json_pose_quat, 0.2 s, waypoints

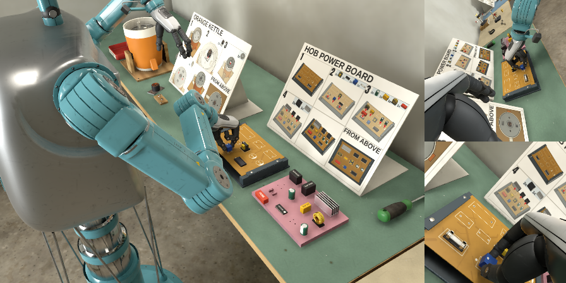R 433 -16 53, 4 0 -100, 100 -2 4, 2, tips 15 36 124, 15 61 125, 7 45 63. L 413 285 263, 0 0 -100, -42 91 0, 96, tips 15 12 123, 21 -106 124, 4 -106 125. Base. Camera -37 -891 808, 35 72 -60, 87 -48 -8
{"right": {"position": [0.433, -0.016, 0.053], "rotation": [0.013, 0.715, 0.699, 0.015], "gripper": 0.002, "thumb": [0.015, 0.036, 0.124], "index": [0.015, 0.061, 0.125], "middle": [0.007, 0.045, 0.063]}, "left": {"position": [0.413, 0.285, 0.263], "rotation": [0.002, -0.214, 0.977, 0.000], "gripper": 0.096, "thumb": [0.015, 0.012, 0.123], "index": [0.021, -0.106, 0.124], "middle": [0.004, -0.106, 0.125]}, "base": [0.000, 0.000, 0.000]}

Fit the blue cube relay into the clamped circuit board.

{"right": {"position": [0.433, -0.016, 0.051], "rotation": [0.013, 0.715, 0.699, 0.014], "gripper": 0.000, "thumb": [0.016, 0.049, 0.120], "index": [0.017, 0.048, 0.121]}}
